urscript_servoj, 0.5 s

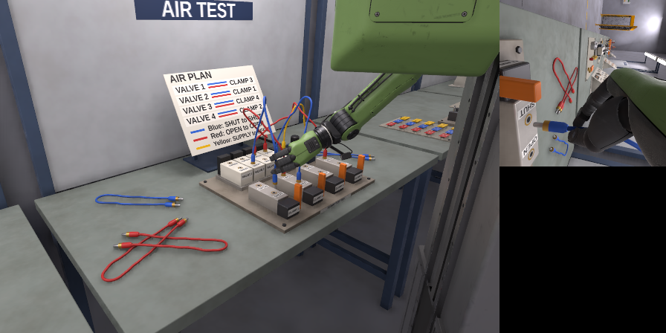R joints -52 55 96 31 -32, 278 -364 986, 82 -12 -56, 17 98 5, 0, tips 20 38 125, 21 57 126, 6 33 91, -11 44 113. Torso joints 927. Base. Camera 99 489 1361, 26 -88 -39, -96 -29 0
servoj([-0.9153, 0.9593, 1.6830, 0.5433, -0.5668])
rq_move(255)
set_thumb([0.020, 0.038, 0.125])
set_index([0.021, 0.057, 0.126])
set_middle([0.006, 0.033, 0.091])
set_ring([-0.011, 0.044, 0.113])
set_torso([0.927])
set_base([0.000, 0.000, 0.0000])

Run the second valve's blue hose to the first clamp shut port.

servoj([-0.8825, 0.8969, 1.6374, 0.5997, -0.5403])
set_thumb([0.019, 0.041, 0.124])
set_index([0.021, 0.055, 0.125])
set_base([0.000, 0.000, -0.0003])
